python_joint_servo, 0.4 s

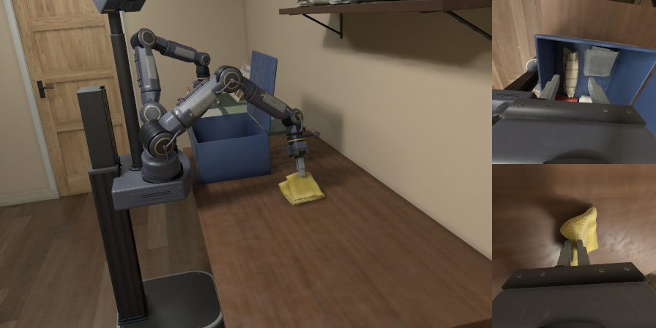R joints -18 62 -24 69 -25 58 21, 597 -225 81, 1 -38 -93, 0 -93 38, 11. L joints -8 0 -37 103 -19 68 67, 327 433 273, 0 0 -100, 100 0 0, 56. Torso joints 546. Base. Camera 73 -1767 711, 18 93 -33, 97 -22 -8
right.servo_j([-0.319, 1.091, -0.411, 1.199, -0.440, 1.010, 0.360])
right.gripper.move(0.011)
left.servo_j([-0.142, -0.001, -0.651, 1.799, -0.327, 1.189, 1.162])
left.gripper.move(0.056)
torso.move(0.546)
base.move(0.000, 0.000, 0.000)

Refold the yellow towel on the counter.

right.servo_j([-0.219, 0.902, -0.308, 1.248, -0.339, 1.044, 0.194])
right.gripper.move(0.007)
